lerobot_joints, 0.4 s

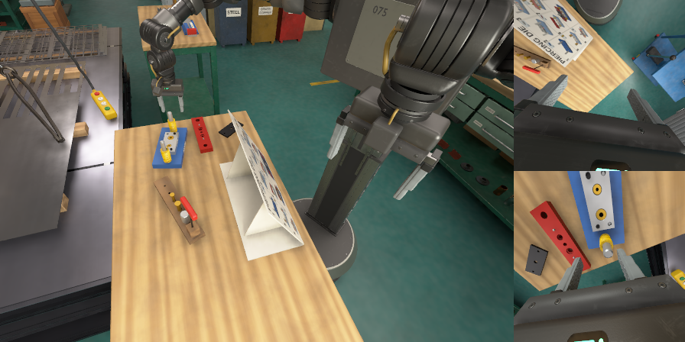R joints 79 74 -108 78 -61 3 -134, 402 -643 995, 0 -1 -100, 75 -66 0, 63. L joints 122 17 -102 97 -84 30 168, 511 132 1335, -1 0 -100, 0 100 0, 110. Torso joints 941. Base. Camera 844 169 1635, -52 -40 -76, -67 74 6
{"right_j1.pos": 78.7, "right_j2.pos": 74.3, "right_j3.pos": -107.9, "right_j4.pos": 77.7, "right_j5.pos": -61.2, "right_j6.pos": 2.5, "right_j7.pos": -134.0, "right_grip.pos": 57, "left_j1.pos": 122.0, "left_j2.pos": 17.0, "left_j3.pos": -102.3, "left_j4.pos": 96.9, "left_j5.pos": -84.1, "left_j6.pos": 30.3, "left_j7.pos": 168.3, "left_grip.pos": 100, "t1.pos": 940.6, "forward.pos": 0.0, "left.pos": 0.0, "turn_left.pos": 0.0}

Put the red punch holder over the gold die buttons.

{"right_j1.pos": 76.3, "right_j2.pos": 78.0, "right_j3.pos": -108.2, "right_j4.pos": 89.5, "right_j5.pos": -58.5, "right_j6.pos": -2.5, "right_j7.pos": -133.1, "right_grip.pos": 61, "left_j1.pos": 122.0, "left_j2.pos": 17.0, "left_j3.pos": -102.3, "left_j4.pos": 96.8, "left_j5.pos": -84.0, "left_j6.pos": 30.2, "left_j7.pos": 168.2, "left_grip.pos": 100, "t1.pos": 940.5, "forward.pos": 0.0, "left.pos": 0.0, "turn_left.pos": 0.0}
